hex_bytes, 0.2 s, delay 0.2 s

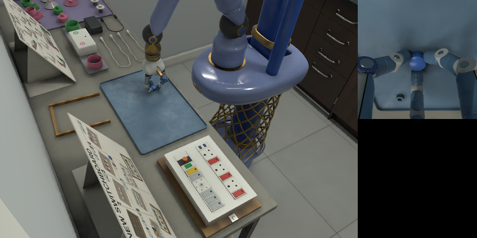R -65 906 1001, 0 100 0, -100 0 1, 21, tips 0 -19 146, 16 9 147, -16 9 147. Base. Camera 927, 3 74 67, 100 -5 0

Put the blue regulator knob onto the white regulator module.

8008007CE800800800F59800800800800800800800800800800800800
